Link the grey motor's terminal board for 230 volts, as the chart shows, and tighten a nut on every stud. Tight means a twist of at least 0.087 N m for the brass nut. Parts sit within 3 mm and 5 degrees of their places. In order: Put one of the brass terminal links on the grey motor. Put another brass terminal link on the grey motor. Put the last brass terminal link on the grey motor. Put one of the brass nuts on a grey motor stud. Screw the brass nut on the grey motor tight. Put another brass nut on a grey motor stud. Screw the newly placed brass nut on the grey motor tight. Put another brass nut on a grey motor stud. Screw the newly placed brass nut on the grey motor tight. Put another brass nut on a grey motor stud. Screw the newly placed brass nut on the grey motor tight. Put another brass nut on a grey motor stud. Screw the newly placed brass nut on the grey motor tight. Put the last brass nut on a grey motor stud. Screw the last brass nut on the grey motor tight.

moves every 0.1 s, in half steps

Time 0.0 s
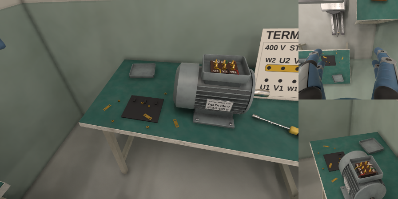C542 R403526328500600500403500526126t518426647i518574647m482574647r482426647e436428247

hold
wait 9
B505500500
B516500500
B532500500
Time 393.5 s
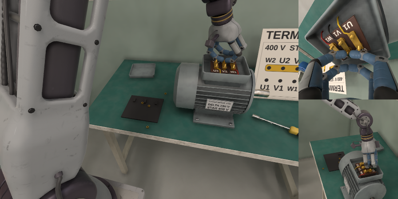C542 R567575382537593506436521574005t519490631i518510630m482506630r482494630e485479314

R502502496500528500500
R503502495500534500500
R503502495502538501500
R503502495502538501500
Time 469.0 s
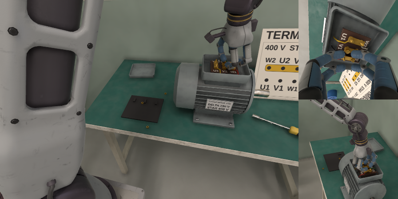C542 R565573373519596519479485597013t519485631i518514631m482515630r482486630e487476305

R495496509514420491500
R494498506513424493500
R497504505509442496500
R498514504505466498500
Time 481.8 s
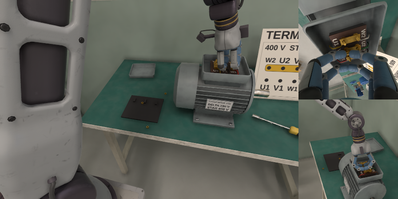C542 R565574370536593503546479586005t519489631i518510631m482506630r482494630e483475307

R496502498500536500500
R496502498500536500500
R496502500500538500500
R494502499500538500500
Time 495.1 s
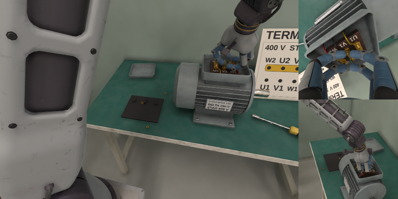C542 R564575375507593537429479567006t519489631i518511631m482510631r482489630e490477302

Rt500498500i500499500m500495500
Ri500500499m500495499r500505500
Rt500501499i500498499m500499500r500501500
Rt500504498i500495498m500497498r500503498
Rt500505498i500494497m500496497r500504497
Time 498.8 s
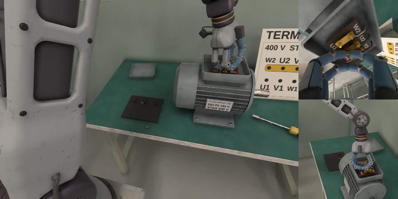C542 R564574368535593490575479563005t519489631i518510631m482506630r482493630e484477311

R496502500499536502500i500493496
R496502500499536502500r500504498
R494502499500536500500
R494502499498536499500
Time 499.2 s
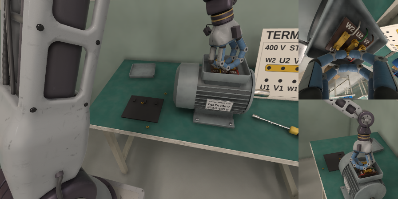C542 R563575367531593481589479541005t519490631i518510631m482505630r482493629e486479314

R496502500500530500500
R497502501500522500500
hold
hold
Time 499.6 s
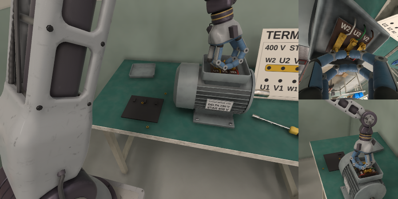C542 R562575367528593477594479529005t519489631i518510631m482506630r482493630e487481316

Ri500494496r500503498
Rt500501499i500497498m500498499r500502499
Rt500499500i500500501m500501500r500500501
Ri500501500r500499500
Rt500499500m500501500
Rt500498500i500502500r500499499
R500500500t500497500i500503500m500502500r500498500
Rt500495500i500505500m500504500r500496500
Rt500495500i500503500
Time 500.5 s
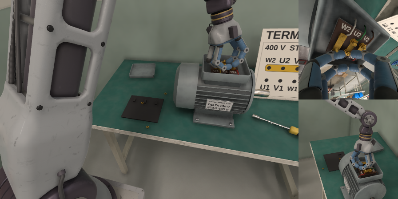C542 R562575367528593477594479529013t519485631i518514631m482509630r482490630e487481316

Rt500496500
Rt500499500
R500496500500496500500t500501500
R502494501500490500500
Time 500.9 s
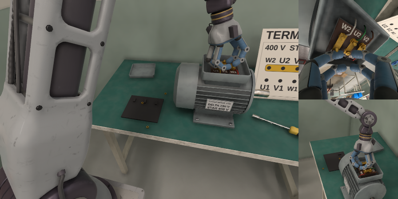C542 R562574368528593477593479531016t519483631i518515631m482511630r482488630e487481316

R504494500500470500500
R508498502500446500500t500502500m500503500r500498500
R510498503500424500500
R511500506500410500500m500503500r500498501
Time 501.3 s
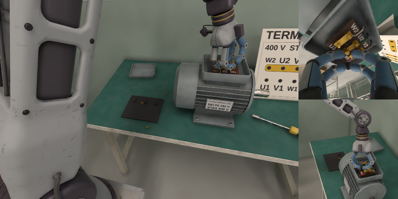C542 R564574369535593491571480568014t519485631i518515631m482513630r482486630e484478312

R508500506500408500500
R507500508500412500500
R504498509503416499500
R504500509503422499500i500499499
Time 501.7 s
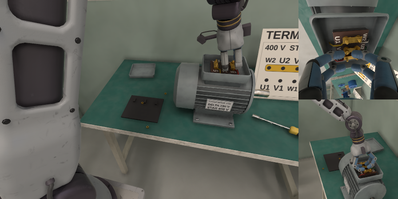C542 R566574371534593515516479596014t519486631i518515631m482514630r482486631e482475304

R504500509500424500500
R502502508500424500500
R498500508501424498500
R497500510501426498500
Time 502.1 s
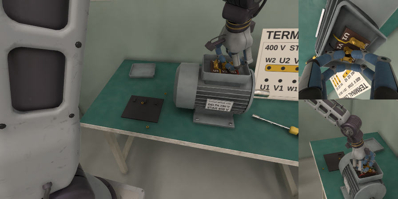C542 R565574374521593531463479590013t519486631i518514630m482514630r482486631e485474302

R497500510500426500500
R496500507500432500500
R495504504500454500500
R498508504500478500500
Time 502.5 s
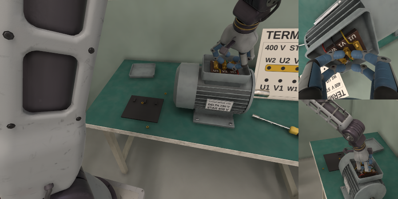C542 R564574375508593537430479568013t519486631i518514630m482514630r482486631e489476302

R500506500500492500500
hold
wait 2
Rt500503500i500498500m500498500r500502500
Rt500505500i500495500m500495500r500505500
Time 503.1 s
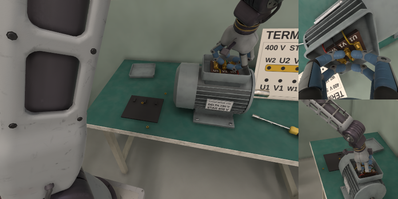C542 R564575375507593537429479567010t519487631i518513630m482513630r482487631e490477302

hold
Rt500501500i500495500m500495500r500505500
Rt500499500i500495500m500495500r500505500
R499500502i500501500m500495500r500505500
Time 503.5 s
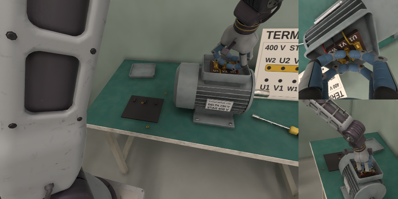C542 R564575375507593537429479567005t519488631i518509631m482508630r482492631e490477302

Rt500501499i500499499m500500499r500501499
Rt500504498i500497498m500498498r500503498
Rt500504498i500495498m500496497r500504497
Rt500504498i500494498
hold
Ri500494497
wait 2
R500500500500502500500t500503498i500497498m500499499r500502499
R501502498500510500500
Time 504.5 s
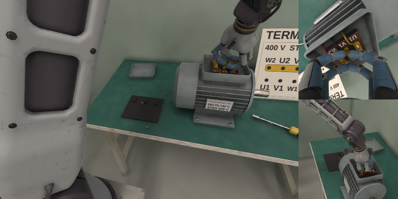C542 R564575375507593537430479568005t519488631i518509631m482507630r482494630e490477302

R502502496500520500500
R502502496500530500500
R502500496500536500500i500496498
R502500496500536500500
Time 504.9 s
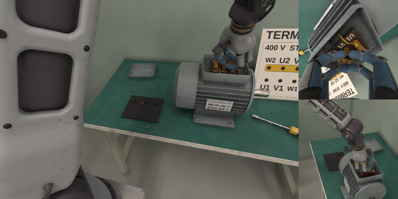C542 R565575374515593534447479582005t519489631i518510630m482507629r482494630e488476302

R502500496500536500500
R502500496500536500500
R502500496500538500500t500503499i500495498m500497499
R500500496500538500500
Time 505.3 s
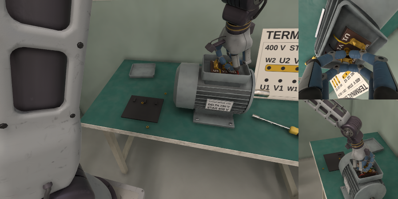C542 R566575373524593529471479593005t519488631i518509630m482507630r482494630e485475302

R500500496500536500500
R500500496500536500500r500503498
R500500496500538500500i500495497
R500500496500538500500
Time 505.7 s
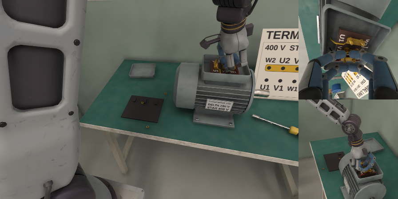C542 R566575372531593521498479598005t519488631i518509631m482507630r482494630e483474303

R500500496500536500500t500504498i500494497m500497498
R498500495499536502500t500503498
R498500495499538502500i500496497m500498499r500501499
R498502495500538500500
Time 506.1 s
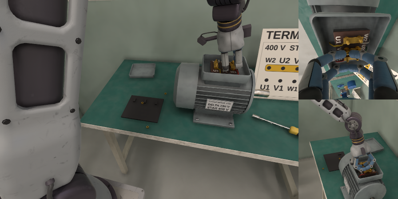C542 R566575371535593512524479595005t519489631i518510631m482507629r482494630e482475304

R497502496500536500500t500502499
R496500495500536500500r500502499
R495500497500536500500
R496500498500538500500
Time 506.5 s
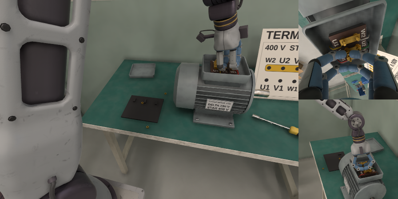C542 R565575369537593502549479585005t519489630i518510631m482507629r482493630e482475307

R496500498499538502500i500494497r500503499
R496500498499536502500t500503499i500494497m500497499
R496500498500536500500t500502499m500498499
R496502498498536499500t500503499m500497499
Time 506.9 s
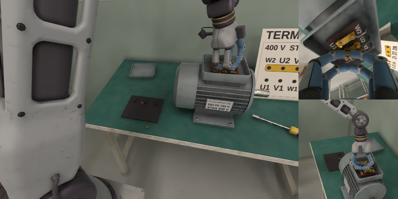C542 R564575368535593492570479568005t519489631i518510631m482507630r482494630e484477310

R496502498500536500500i500493496m500497498r500504498
R496502500500536500500i500494496r500503498
R496502500500538500500i500493496
R496500500500538500500m500497499
